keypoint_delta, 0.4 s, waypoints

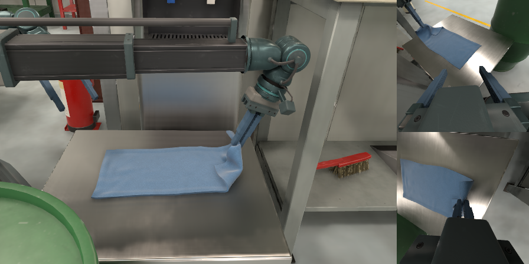R 110 415 643, -38 93 -2, 90 37 21, 5. L -293 347 711, 56 65 -51, -67 0 -74, 80. Camera 909, 2 52 85, 100 -3 0

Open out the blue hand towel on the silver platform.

R500507500487495497514506504 L500506500
